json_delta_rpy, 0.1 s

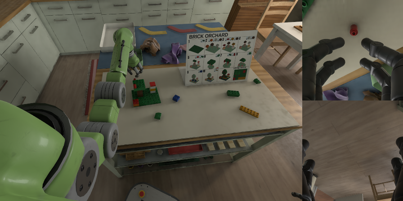R 306 -527 824, 3 -21 -98, 99 12 0, 126, tips 18 -74 147, 18 74 147, -18 74 147, -18 -74 147. L 677 390 937, 20 -5 -98, 21 98 -1, 24, tips 18 20 146, 18 -20 146, -18 -20 147, -18 20 147. Base. Head 24 52. Camera 103 30 1511, 56 25 -79, 40 -92 0

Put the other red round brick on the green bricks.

{"left": {"position": {"x": 1.0, "y": 0.5, "z": -1.7}}}
